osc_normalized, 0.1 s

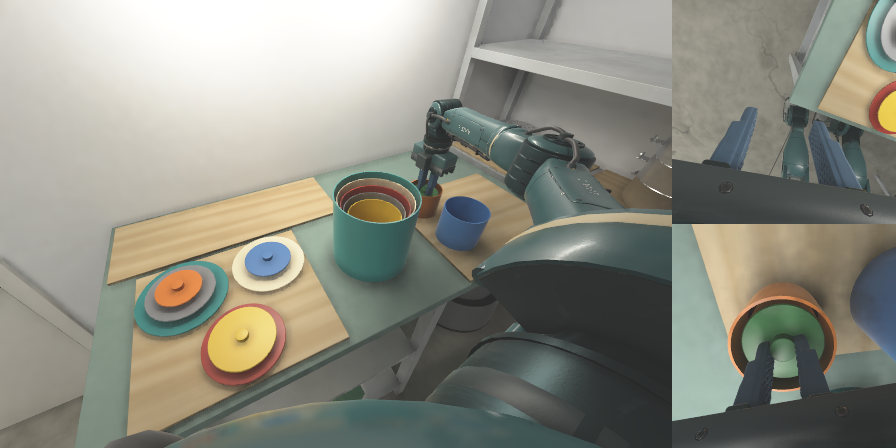R 478 -621 87, 0 0 -100, -100 8 0, 21. L 420 274 282, 0 0 -100, 0 -100 0, 50. Base. Head -35 42. Camera 98 -48 527, 61 -43 -67, -57 -82 0

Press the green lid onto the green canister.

[0.000, 0.002, -0.002, 0.000, 0.000, 0.000, 0.34, 0.000, 0.000, 0.000, 0.000, 0.000, 0.000, 0.08, 0.000, 0.000, 0.000, 0.000, 0.000]
